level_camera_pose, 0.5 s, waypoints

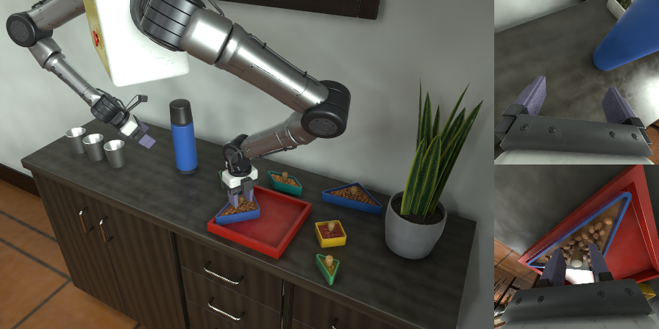R -35 805 998, 0 100 -1, 84 1 54, 40. L -371 746 1282, 58 77 27, 42 0 -91, 94. Base. Camera 1719, -1 56 83, 100 2 0
R491701500500600499584501554040 L407687570558577527542500409094 B500500500

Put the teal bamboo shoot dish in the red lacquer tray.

R500690507499600499591501541040 L407686571
